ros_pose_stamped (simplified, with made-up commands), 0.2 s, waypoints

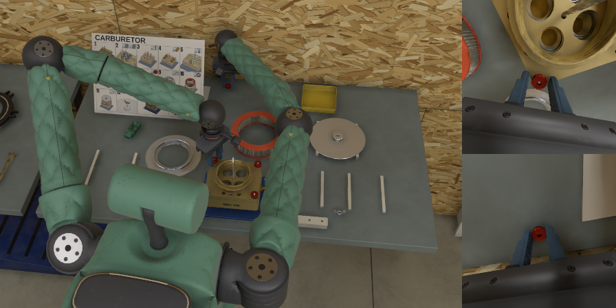R 1022 53 20, 0 0 -100, -11 99 0, 24. L 557 -5 116, 0 0 -100, -87 50 0, 32. Base. Camera -575 -334 1512, 63 15 -76, 21 -98 -2
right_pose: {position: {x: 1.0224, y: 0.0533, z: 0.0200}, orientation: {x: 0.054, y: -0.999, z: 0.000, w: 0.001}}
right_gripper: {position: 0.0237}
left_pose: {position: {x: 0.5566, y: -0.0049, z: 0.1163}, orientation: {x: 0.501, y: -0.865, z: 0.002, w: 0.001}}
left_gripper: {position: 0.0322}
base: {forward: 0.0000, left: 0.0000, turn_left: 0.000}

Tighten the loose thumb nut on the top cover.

right_pose: {position: {x: 1.0225, y: 0.0530, z: 0.0197}, orientation: {x: 0.054, y: -0.999, z: -0.001, w: 0.001}}
right_gripper: {position: 0.0004}
left_pose: {position: {x: 0.5572, y: -0.0051, z: 0.1161}, orientation: {x: 0.610, y: -0.792, z: 0.002, w: 0.001}}
